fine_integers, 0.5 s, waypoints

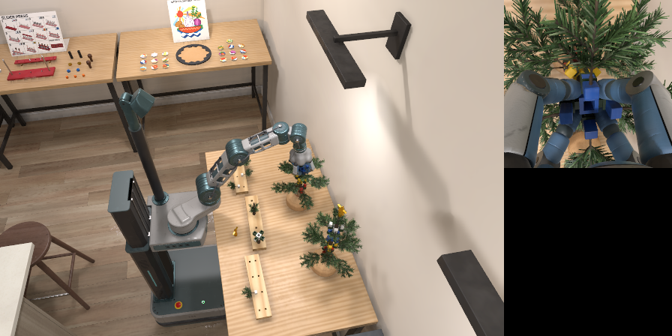R 672 101 287, 16 2 -99, 74 -66 11, 25, tips 0 -22 157, 22 0 157, 0 23 157, -22 0 157. Base. Camera 303 -984 1665, 7 63 -77, 99 -12 -1
67232,10084,28687,28091,12751,2477,2538,0,-2180,15659,2213,0,15713,0,2257,15715,-2244,0,15669,0,0,0

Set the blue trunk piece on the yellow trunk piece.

67238,10073,28632,28058,12649,2480,4834,0,-3337,15686,3363,0,15746,0,3337,15734,-3363,0,15667,-2,1,-3
